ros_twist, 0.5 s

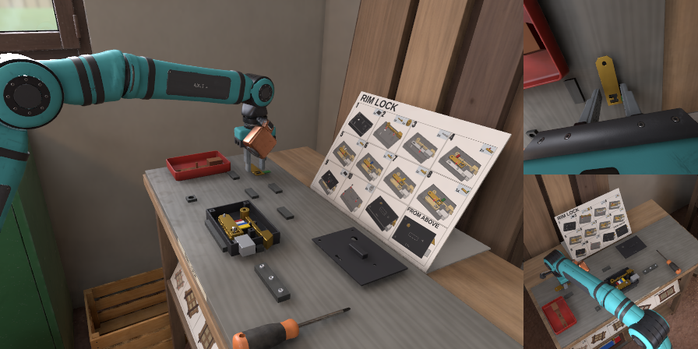R 859 244 45, -1 0 -100, 100 3 -1, 34. Camera 464 -708 478, 37 84 -41, 92 -40 0

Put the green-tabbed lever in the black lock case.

twist: {linear: {x: -0.003, y: 0.000, z: -0.009}, angular: {x: 0.00, y: 0.00, z: 0.00}}
gripper: {position: 0.034}
